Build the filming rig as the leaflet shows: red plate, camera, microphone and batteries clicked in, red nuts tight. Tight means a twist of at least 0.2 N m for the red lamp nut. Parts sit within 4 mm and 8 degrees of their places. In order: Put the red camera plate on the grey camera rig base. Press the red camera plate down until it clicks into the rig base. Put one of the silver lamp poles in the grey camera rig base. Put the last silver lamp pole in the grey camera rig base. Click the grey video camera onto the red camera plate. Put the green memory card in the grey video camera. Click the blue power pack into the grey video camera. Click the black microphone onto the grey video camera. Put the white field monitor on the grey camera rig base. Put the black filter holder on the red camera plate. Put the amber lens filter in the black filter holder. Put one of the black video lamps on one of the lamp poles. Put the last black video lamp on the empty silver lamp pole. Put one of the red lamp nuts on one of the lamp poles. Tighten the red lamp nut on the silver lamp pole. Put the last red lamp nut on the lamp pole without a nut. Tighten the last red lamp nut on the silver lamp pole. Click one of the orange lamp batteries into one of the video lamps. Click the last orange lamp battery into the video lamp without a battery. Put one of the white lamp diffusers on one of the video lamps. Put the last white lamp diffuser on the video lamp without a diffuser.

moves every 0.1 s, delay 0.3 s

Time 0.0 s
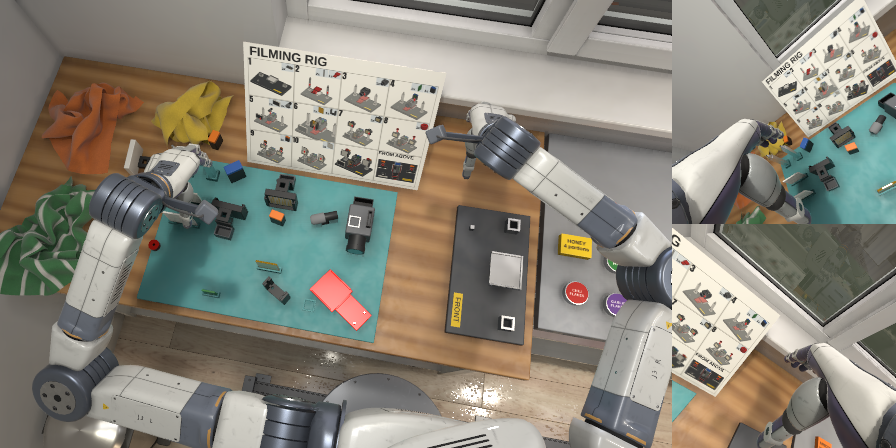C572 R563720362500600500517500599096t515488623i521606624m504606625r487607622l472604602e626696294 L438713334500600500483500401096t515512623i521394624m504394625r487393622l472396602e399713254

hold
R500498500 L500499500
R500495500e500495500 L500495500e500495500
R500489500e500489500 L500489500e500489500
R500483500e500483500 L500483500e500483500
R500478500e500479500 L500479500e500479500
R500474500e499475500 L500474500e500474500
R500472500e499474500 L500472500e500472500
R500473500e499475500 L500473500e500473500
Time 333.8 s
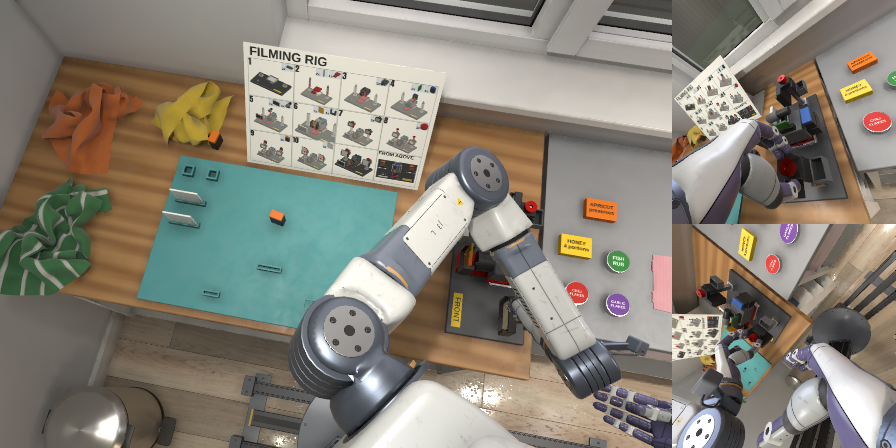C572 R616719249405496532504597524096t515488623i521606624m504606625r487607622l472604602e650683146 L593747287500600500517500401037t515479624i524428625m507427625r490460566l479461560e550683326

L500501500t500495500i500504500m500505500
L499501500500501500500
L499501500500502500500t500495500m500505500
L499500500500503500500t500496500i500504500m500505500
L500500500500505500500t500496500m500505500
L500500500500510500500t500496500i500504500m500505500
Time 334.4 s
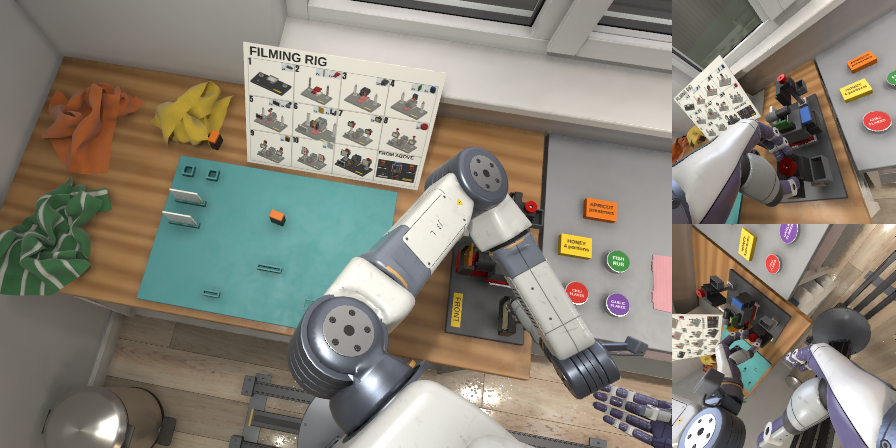C572 R616719249405496532504597524096t515488623i521606624m504606625r487607622l472604602e650683146 L593747287500600500516500401029t515475624i524431625m507432625r490460566l479461560e550683326

L500500501500520500500t499496500i500504500m500505500
L500500501500531499500t499500500m500501500e494479513
L500500500500543499500i500504500
L500500500500553500500t500494499i499501500m500503499e484463523
L500500500500559500500t501486496i499503499m500507497r500499498l500499498
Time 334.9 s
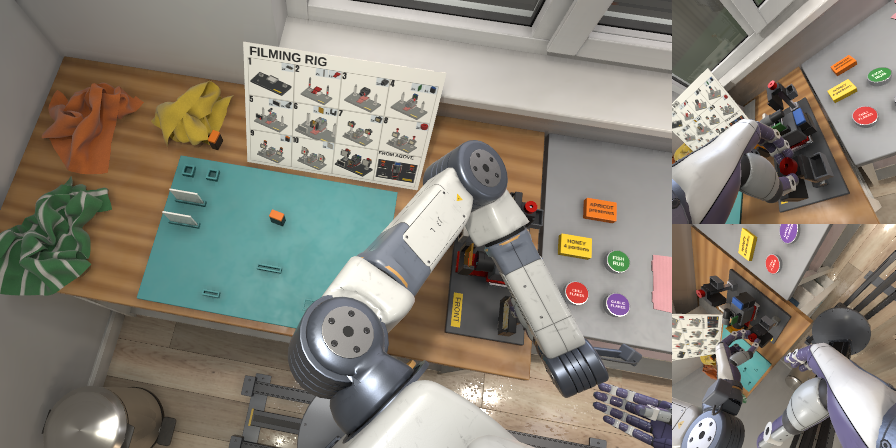C572 R616719249405496532504597524096t515488623i521606624m504606625r487607622l472604602e650683146 L593747287499600500496500400019t516471625i524436625m507438626r490460566l479461560e549681327

L500499500500560500500t502479494i499506498m499511496r500500497l501500497e471458526
L499499500499560500500t501479493i499509497m499511496r500500497l501499497e461466525
L499499500499560500500r500500497l501499497e452476524
L500499500499560500500r500500497e450484521
L500499500499560500500t499480493r500500497l500500498e467479512
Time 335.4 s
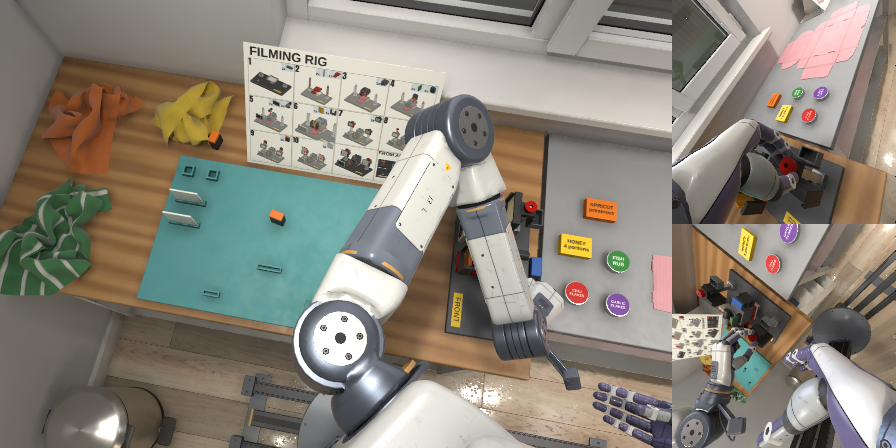C572 R616719249405496532504597524096t515488623i521606624m504606625r487607622l472604602e650683146 L593748287500600501420500441017t517469624i524437625m506438625r490460564l479461557e540665338

L500500500499560500500r500500497l500500498e494464502
L501500500499557499500e520448492
L503499501499538499500r500499497l500499498e525458489
L503499501499516500500
hold
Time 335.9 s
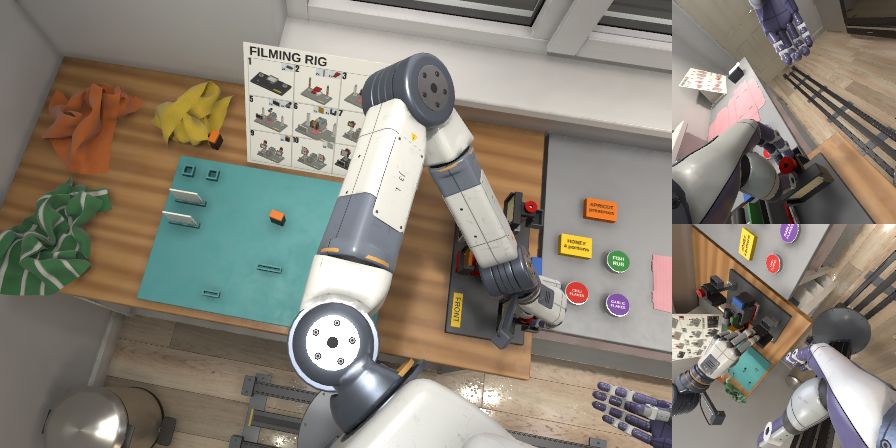C572 R616718249405496532504597524096t515488623i521606624m504606625r487607622l472604602e650683146 L592748287499600501407499536016t517469624i524437625m506439626r490460560l479460554e525652345

Lt499481493r499499499l500499498
hold
hold
Lm500511495r500499499
L501498500
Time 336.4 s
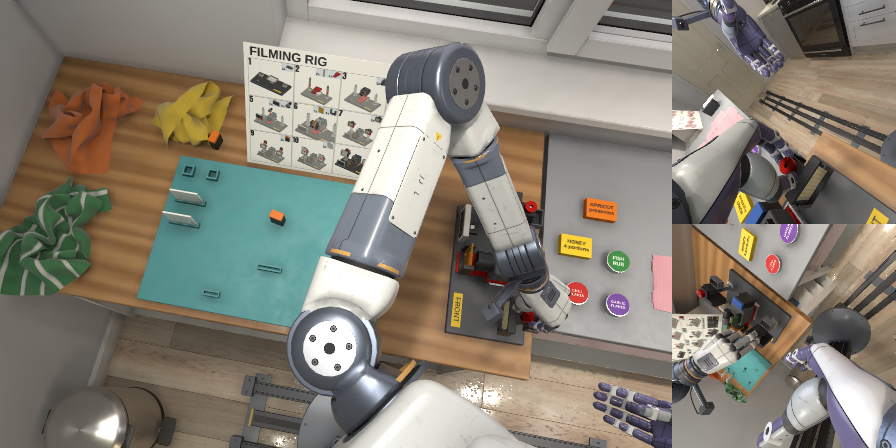C572 R616719249405496532504597524096t515488623i521606624m504606625r487607622l472604602e650683146 L593748287500600500417500556016t516469624i524437625m506439626r490459557l478458551e531642342

L500498500
hold
hold
hold
hold
